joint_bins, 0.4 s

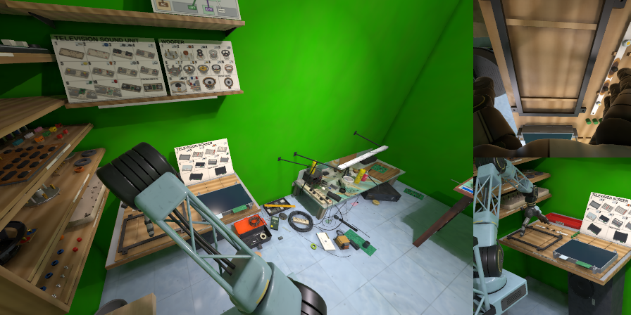R joints -42 47 -21 85 19 50 16, 736 370 84, 2 0 -100, 100 -1 2, 152, tips 0 -117 159, 30 118 160, 0 118 161, -30 119 160. Torso joints 505. Base. Camera 22 168 838, 77 -34 -54, -40 -91 0

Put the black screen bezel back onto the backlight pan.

129 130 129 128 128 126 126 255 128 127 127 128 128 128 128 128 128 128 128 128 128 128 128 128
